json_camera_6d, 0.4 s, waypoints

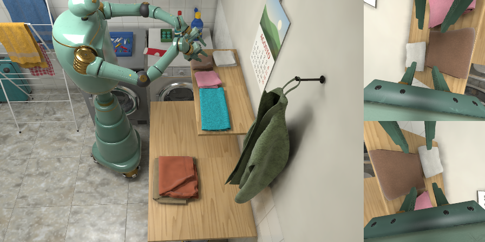R 129 -394 1693, 69 18 70, 68 -49 -54, 40. L 127 -476 1754, 70 60 39, -69 42 60, 40. Base. Camera 2450, 3 -60 -80
{"right": {"position": [0.129, -0.394, 1.693], "rotation": [-0.248, -0.850, 0.465, 0.683, -0.493, -0.538], "gripper": 0.040}, "left": {"position": [0.127, -0.476, 1.754], "rotation": [-0.194, 0.685, -0.703, -0.687, 0.417, 0.595], "gripper": 0.040}, "base": [0.000, 0.000, 0.000]}

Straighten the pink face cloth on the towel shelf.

{"right": {"position": [0.135, -0.402, 1.688], "rotation": [-0.544, -0.680, 0.492, 0.541, -0.732, -0.415], "gripper": 0.030}, "left": {"position": [0.055, -0.525, 1.757], "rotation": [-0.178, 0.711, -0.680, -0.574, 0.486, 0.659], "gripper": 0.040}, "base": [0.000, 0.000, 0.000]}
